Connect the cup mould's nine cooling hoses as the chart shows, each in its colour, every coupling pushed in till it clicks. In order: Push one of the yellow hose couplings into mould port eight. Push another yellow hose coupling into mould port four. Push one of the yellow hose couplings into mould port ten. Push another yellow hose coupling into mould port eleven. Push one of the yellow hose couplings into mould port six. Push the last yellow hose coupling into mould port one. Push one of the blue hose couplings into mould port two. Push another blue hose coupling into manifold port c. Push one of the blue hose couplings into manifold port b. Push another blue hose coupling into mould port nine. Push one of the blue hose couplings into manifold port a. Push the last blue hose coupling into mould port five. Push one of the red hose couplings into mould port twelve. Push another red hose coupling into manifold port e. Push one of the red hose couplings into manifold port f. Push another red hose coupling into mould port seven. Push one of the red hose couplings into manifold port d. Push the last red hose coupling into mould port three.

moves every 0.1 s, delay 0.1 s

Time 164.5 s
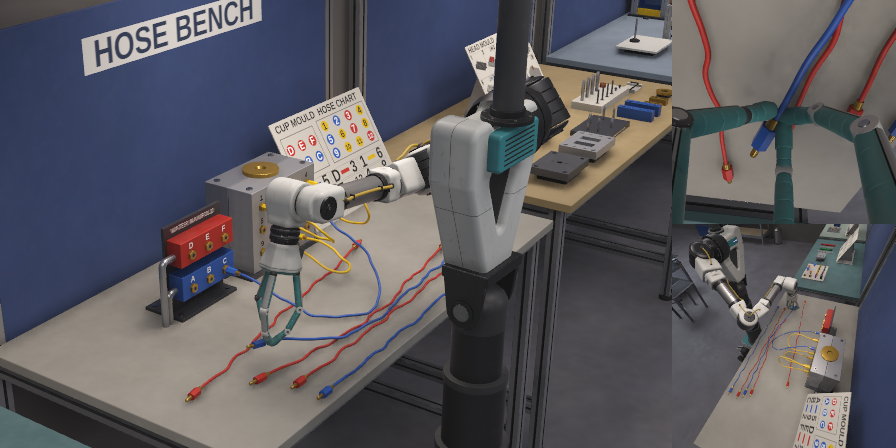C523 R467769733485596476556488418000t500487698i500501699m494503696e553704802

R485493538500527501500
R488493538500527501500
R490493538500527501500
R493493538501527500500
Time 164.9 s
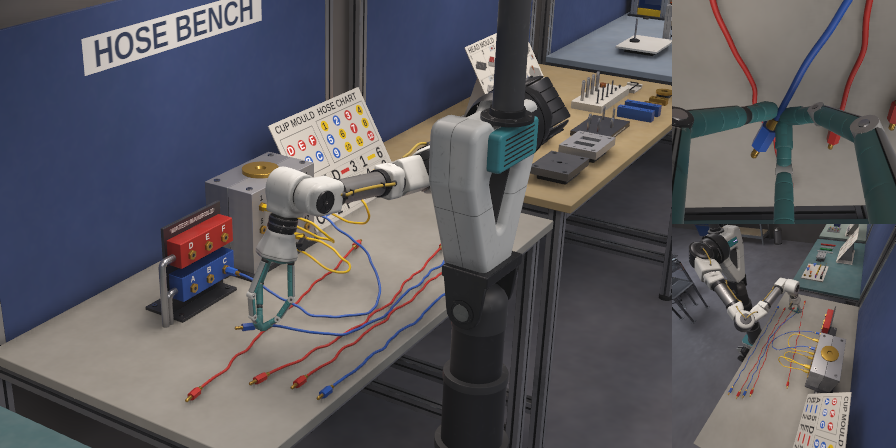C523 R463767745478596481531488406000t500488698i500501698m495503696e558704804

R495492538501527500500
R496492538501527500500
R497492538501528501500
R498493537501527501500
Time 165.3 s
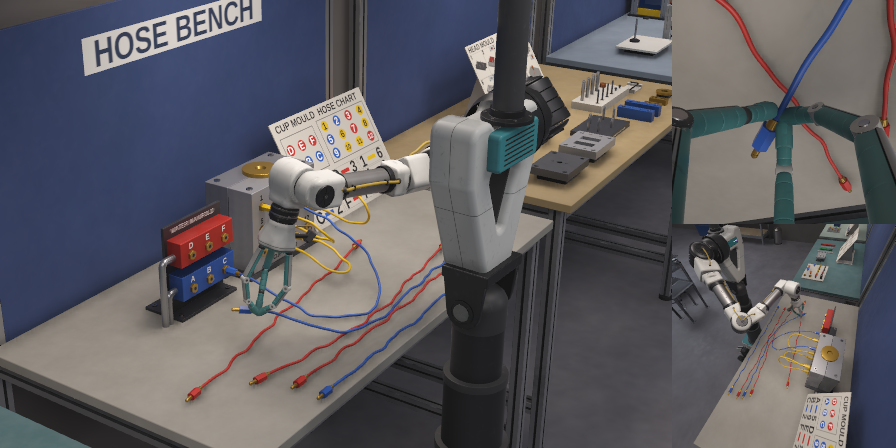C523 R461765757474596488503488401000t500488698i501501698m495503696e562704806

R497493537501527502500
R496493537501527502500
R493495537500527503500
R490497535500527503500
